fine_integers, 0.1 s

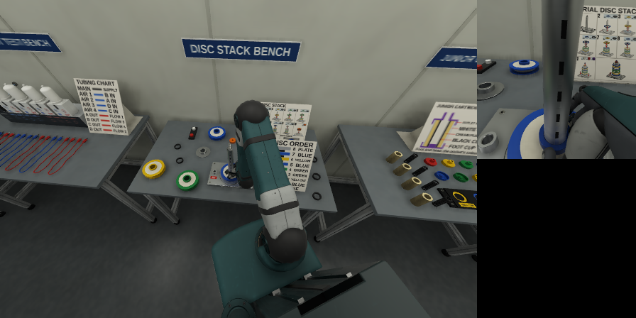R 531 8 50, 42 45 -79, 73 -68 0, 30, tips 15 16 108, 16 77 108, 6 45 62. Base. Camera 11 147 850, 58 -21 -79, -34 -94 0
53082,771,4969,-25158,-11006,-8637,3009,1510,1612,10787,1596,7696,10787,603,4546,6186,0,0,0

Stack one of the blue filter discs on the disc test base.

52117,-301,7279,-25363,-10698,-8702,3763,1496,1037,11133,1521,8286,11359,603,4383,6961,-3,0,5
